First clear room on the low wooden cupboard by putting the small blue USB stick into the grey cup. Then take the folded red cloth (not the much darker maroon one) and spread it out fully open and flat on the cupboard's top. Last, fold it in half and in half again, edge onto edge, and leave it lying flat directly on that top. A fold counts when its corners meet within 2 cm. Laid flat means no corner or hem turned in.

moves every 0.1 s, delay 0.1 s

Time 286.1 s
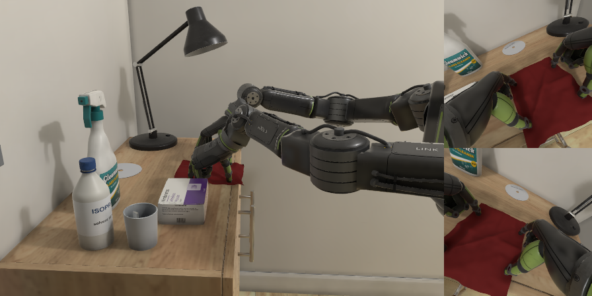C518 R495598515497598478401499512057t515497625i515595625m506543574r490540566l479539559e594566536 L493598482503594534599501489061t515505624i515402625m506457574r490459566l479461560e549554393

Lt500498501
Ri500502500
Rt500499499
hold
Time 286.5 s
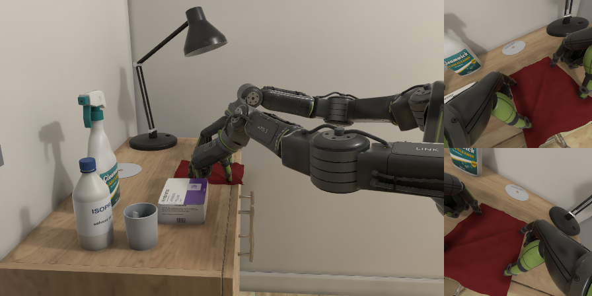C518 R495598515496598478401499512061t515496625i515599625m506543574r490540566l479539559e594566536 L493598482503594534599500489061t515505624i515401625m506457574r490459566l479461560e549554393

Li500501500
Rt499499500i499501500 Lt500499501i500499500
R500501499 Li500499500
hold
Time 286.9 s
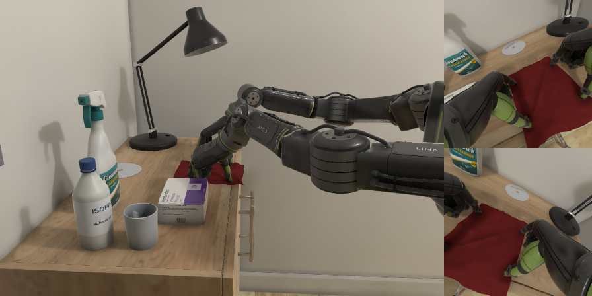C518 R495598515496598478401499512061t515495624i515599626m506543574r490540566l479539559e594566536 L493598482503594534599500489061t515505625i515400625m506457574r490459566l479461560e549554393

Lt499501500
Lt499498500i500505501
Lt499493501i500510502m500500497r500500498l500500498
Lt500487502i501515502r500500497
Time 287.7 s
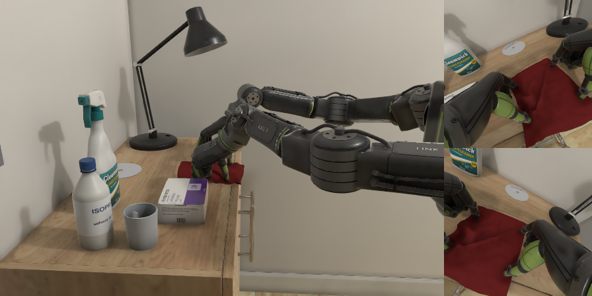C518 R494598515496597478401499512062t515495624i515599625m506543574r490540566l479539559e594566536 L493598482503594534599500489047t517497627i515412628m506457570r490460562l479461556e549553393

Rt500505500i500494500 Li500502500m500500497r500500497l500500498
R501501499i500492501 L501501498t499496500m500500497l500500498
Rt500506500i500492500 Li500503500m500500497r500499497l500499498
Rt500507500i500493500 L500502499m500500497l500499498
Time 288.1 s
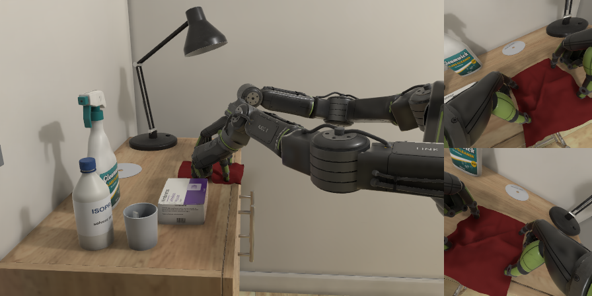C518 R495598515496597478401499512057t515497624i515594625m506543574r490540566l479539559e594566536 L493598482503594534599500489047t517496626i516413627m506457566r490460559l479460554e549553393

R501502499t500507500i500494500 Lt499496500m500499498r500499498l500499498
Rt500508501i500493501 L501501499i500503500
Rt499508501i500493501 Lm500499499r499499499l500499499
Lt499496500
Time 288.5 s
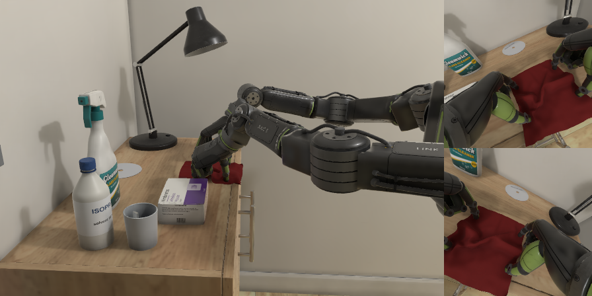C518 R495598515496597478401499512049t516501624i515587625m506543574r490540566l479539559e594566536 L493598482503594534599500489045t517495626i516414627m506456563r490459557l478459552e549553393

R501502499 Lt499496500r499499499
Ri500496500 L500502499i500503500r500499499
Lt499496500
R501501500i500496500
Rt500499500i500496500 L501501499
R500502499i500495500
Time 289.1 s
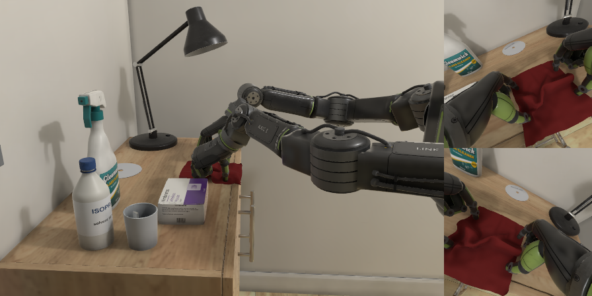C518 R495597515496598478401499512043t516504625i515581626m506543574r490540566l479539559e594566536 L493598482503594534599500489044t517494626i516415627m506455563r490457556l478458551e549553393

Ri500495500 Lt499496500
Ri500495500 Li500503499
Ri500494500
Ri500494500 Lt499495499i500503499
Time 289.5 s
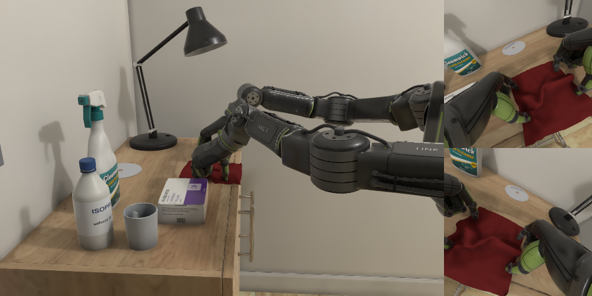C518 R494597515496597478401499512042t515503625i515577626m506543574r490540566l479539559e594566536 L493598482503594534599500489041t517493626i516418627m506455563r490457556l478458551e549553393

Ri500494500 Lt499492499i500505499
Ri500494500 L500501499t499490499i500506499
Ri500493500 Lt499488498i500510498
Ri500493500 Lt498487498i500510498
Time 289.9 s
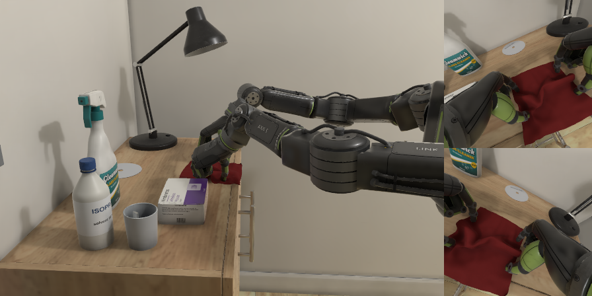C518 R494597515496597478401498512040t515503625i515572626m506543574r490540566l479539559e594566536 L493598482504594534599500489033t517487625i516424625m506455563r490457556l478458551e549553393

R502502500i500493500 L500501499t499488498i501509499
Ri500492500 Lt499490499i500508499
R502502499i500492499 Lt499491499i500506499
Ri501492499 Lt499493499i500505499
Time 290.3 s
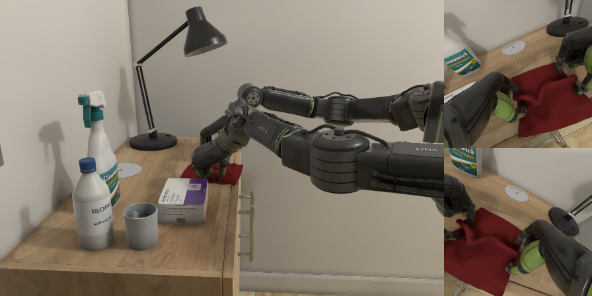C518 R494597516495597478401498512036t515503625i515564626m506543574r490540566l479539559e594566536 L493598482504594534599500489014t517474623i516436624m506455563r490457556l478458551e549554393

Ri501493500 L501501499t499493499i500505500
hold
Ri500494500 L500501499t499495499i500504499
Ri501493499 Lt500495499i501505499
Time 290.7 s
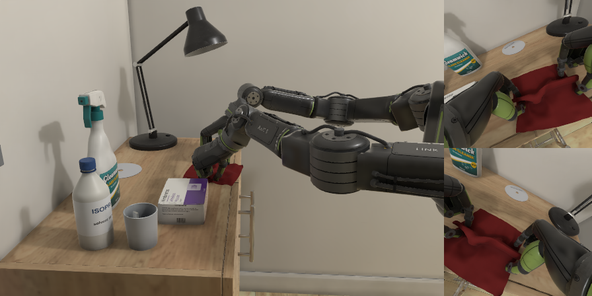C518 R495597515496597478401498512032t516503625i516557626m506543574r490540566l479539559e594566536 L493598482503594534599500489005t517468622i516441623m506455563r490457556l478458551e549554393

Ri501493499 Lt499495499
Ri501494498
Rt499504500 Lt499496500i500503500
Rt500511500i501493498m500500498r500500499l500500499 L501501499
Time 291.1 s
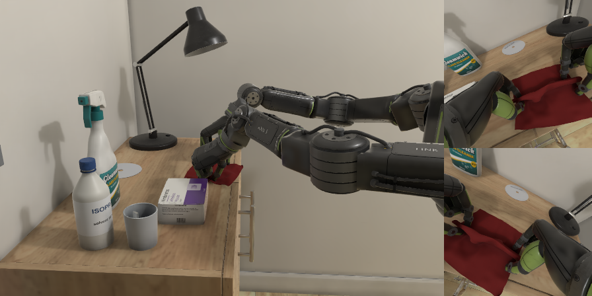C518 R495598515496598478401499512027t516503625i518546624m506543574r490540566l479539559e594566536 L493599482503594534599500489000t517464622i517445623m506455563r490457556l478458551e549554393

Rt500516500i501493497m500500497r500500497l500500497 Lt499496500i500503500
Rt500516500i501493497m500500497l501500497 Lt499496499i500503499
Rt500515499m500500497r500500497 Lt499496499i500504499
Rt500513499m500500497r500500497l501501498
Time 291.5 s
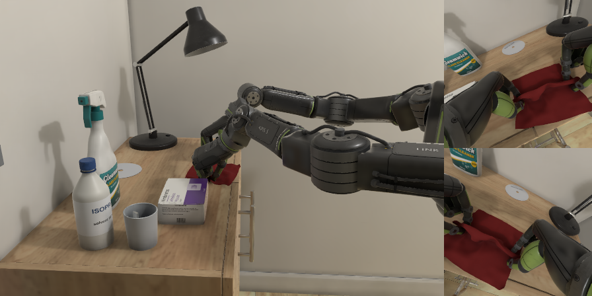C518 R495597515497598478401499512009t516516625i519537620m506544571r491540563l479539556e594566536 L493598482503594534599500489000t517462622i517447623m506455563r490457556l478458551e549554393

Rt499511498m500500497l500500498
Rt499508499m500500497r500500497l500500498 Lt500495499i501504499
Rt499506499m500500497l500500498
Rt499506499m500500497r499500497l500501498
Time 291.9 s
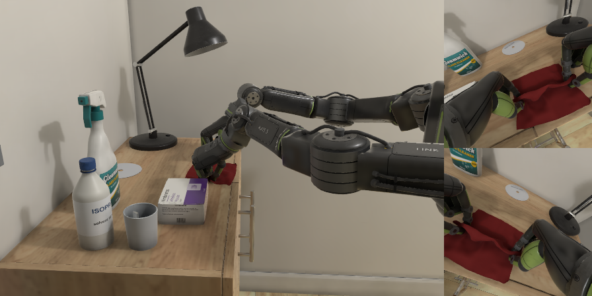C518 R495598515497598478401499512003t516523624i519537620m506544567r491540560l479539554e594566536 L493598482503594534599500489000t517462622i517447623m506455563r490457556l478458551e549554393

Rm500500497r499501498l500501498 Lt499494499i500505499
Li500505498
Rm500501498r500501499l500501499 Li501506498
Rr500501499l500501499 Lt500493498
Rm500501499 Li501507498
Rr500501499 L500501499
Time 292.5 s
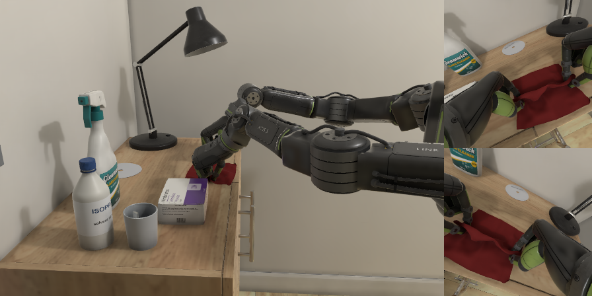C518 R495598515496598478401499512003t516523624i519537620m506545563r490541557l478541551e594566536 L493598482503594534599500489000t517461623i517447624m506455563r490457556l478458551e549554393

Rr500501499
L500500499
R500500500r500501499 Li501507497
Lt499492497
hold
Lt500492498
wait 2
R501500499501500504500i499504501m500500502r500500501l500500501 L500500499501500503500t500495498i501504498m500500502r500500501l500500501
R502499499501500507500t499504500i497517505m500499506r500498506l501499504 L500500499501500507500t499502500i500497500m500503504r500503503
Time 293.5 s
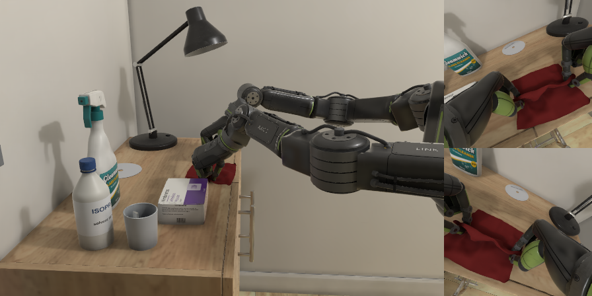C518 R495598515496598478401498512003t516524624i519538620m506545563r490543556l478541551e594566536 L493598482503594534599501489000t516461623i517447624m506455563r490457556l478458551e549554393

R503499499501500507500t499502500i497524505m500499510r500498505l501498507 L500500499501500508500t499508501i499491501m500501506r500502506l501502504
R503499499501500506500t499501501i497526504m500499508r500498508 L499499499501500506500t498509501i498490501m500500509r500502508l501503507
R502499498i498519501m500500505l500499504 L498499499t498510501r500500507l501502506
R502499498i499510500r500500504 L498499500500500501500t497509502i499497501
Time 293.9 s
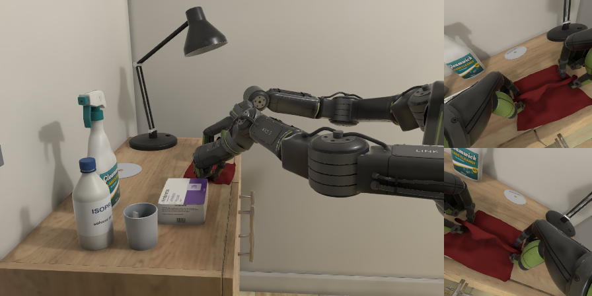C518 R495597515487597480401489512011t516526624i516561626m506544573r490540563l479539558e599566538 L492598482494594535599510489003t516465623i515438625m507457571r490460563l479461557e548554390

Rm500500501l500500501 L498499500t498508501m500500502l500500502
R502499499 L499499499t498507501
Rt500498501 L500499499t498506501
Lt497505501
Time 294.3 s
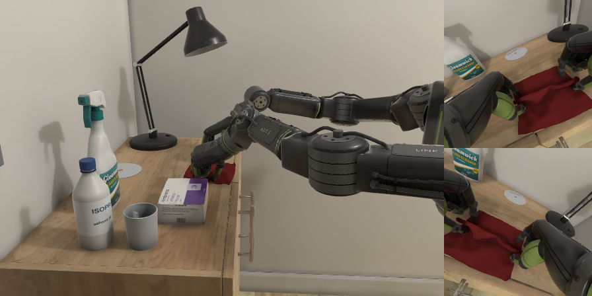C518 R495597515487597480401489512013t515527624i515568626m506544574r490540566l479539559e599566538 L491597482494594535599511489009t516471624i515436626m507457574r490460566l479461560e548554391

hold
R501499499
Rt500497500
Lt498503501
Lt498502501
R500500499500500498500t500497500 L501501500500500498500
R499501499499500495500 L500501500500500495500t498502500
R499501499499500492500t499497500 L500501499499500493500t498501500
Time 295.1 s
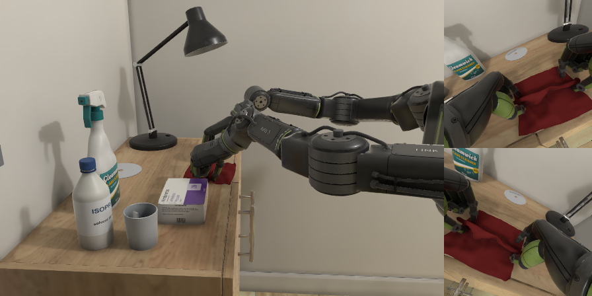C518 R496597515488597480401490512015t515526624i515568626m506544574r490540566l479539559e599566538 L490597482495594535599510489010t515472625i515436626m507457574r490460566l479461560e549554391

R499501499499500492500 L500501499499500493500
R500500499499500495500 L500501499499500495500
R501500499t500501500i500496500 L501500499t499497500i501505500
R500500499t500505500i500494500 Lt500494500i501507500
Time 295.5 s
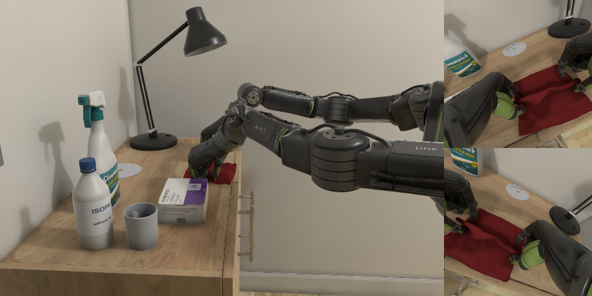C518 R495597515498597478401501512017t515524624i515568626m506544574r490540566l479539559e594566536 L490598482504594533599500489010t515471625i515436626m507457574r490460566l479461560e550553395

Lt500494500i501507500
R499501499t500505500i500493500 Lt500493499i501507499
Rt500504500i500494500 Lt500493499i501507499
R500501500t500504500i501493500 Lt500494500
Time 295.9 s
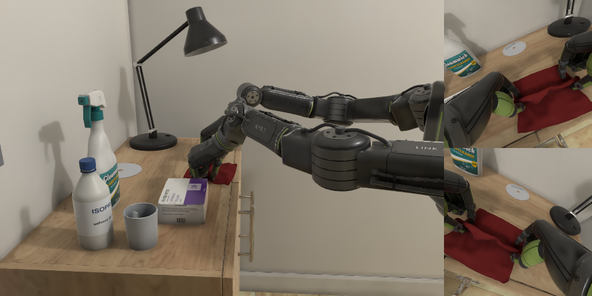C518 R495597515498597477401501512009t515529624i515562626m506544574r490540566l479539559e594566536 L491598482504594533599500489001t515466625i516444626m507457574r490460566l479461560e550553395

R500501500t500504500i501493499 L501500500t499495500i500504500
R499501499t500504500i501493499 Lt499495500i500504500
Rt500505500i501494499 Lt500492499i501505499
Rt500505500 Lt500492499i501506498
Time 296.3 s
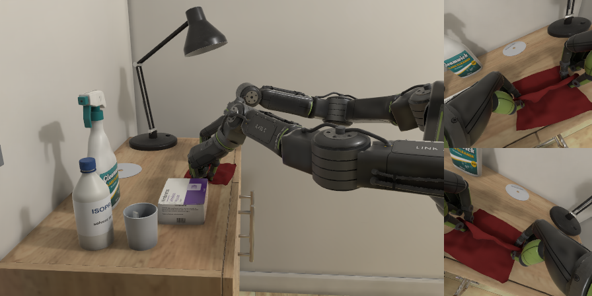C518 R494597515498597477401501512000t515533624i516554625m506544574r490540566l479539559e593566535 L491598482504594533599500489000t515462625i516447626m507457574r490460566l479461560e550553395

Rt500505500i501496500 L501500499t500494498i501505499
Rt499506500 Lt500489496i501510497m500500498r500500498l500500499
Rt499507500i500496499 Lt501485495i502515495m500500497r500500497l501500497
Rt500505499i500498500 Lt501484494m500500497
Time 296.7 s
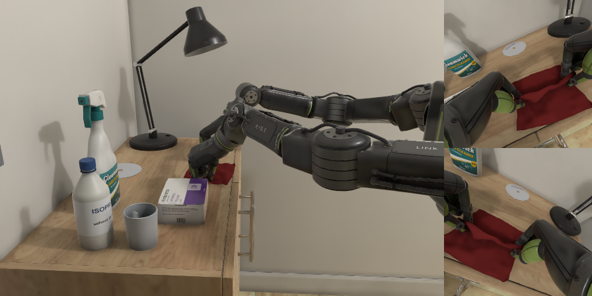C518 R494597515498597477401501512000t515536625i517551625m506544574r490540566l479539559e593566535 L491598482504594533599500489000t515462626i516448626m507457574r490460566l478461560e550553395

Rt500510497i501493498m500500499r500500499 Lm500500497r500500497l501499497
Rt501514495i502488496m500500497r500500497l500500498 Lt501483494i502514495m500500497r500500497l501499497
Rt501516494i502486494l501500497 Lt501482494m500500497
Rm500500497r500500497 Lm500500497r500500497l500500498
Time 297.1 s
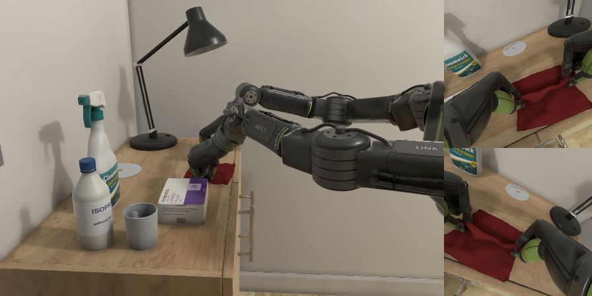C518 R494597515498597477401501512000t515537626i517550625m506544572r490540564l478539558e593566535 L490598482504594533599500489000t515462626i517449625m507456569r490460561l479460555e550553395

R501498499501500502500t501518494m500500497r500500497l501501498 L502496499501500502500m500500497l500500498
R501493499501500504500m500500497r500500497l500500498 L502491499501500504500m500500497r500499497l500500498
R501486500501500506500t500517495i498490496m500500497r500500497l500500498 L501485499501500506500t501484495i502512496m500500497l500499498
R500482500501500507500m500500497r500500497l500500498 L501482499501500507500t501487496i502508497
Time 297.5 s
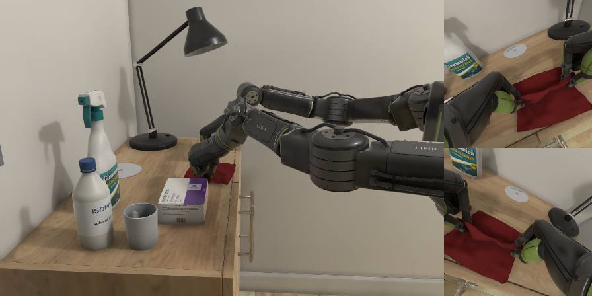C518 R494596515495597478401497512000t515536626i522547624m506544569r490540561l479540555e594566536 L490596482500594534599504489000t515463626i517449625m507456565r490459558l479460553e549553393

R498481500501500508500m500500497l500501498 L499482499501500508500t500489497i501507498m500499499r499498499l500499500
R496483499501500509500m500500497r500501498l500501498 L496484499501500509500t500488497i501507498m500499501r499499501
R494484500501500510500i502488495m500500497l500501498 L494485499501500509500i501508498m500500502l500500501
R492485500501500509500t503517495m500501498r499501498 L492485500501500509500l500500501
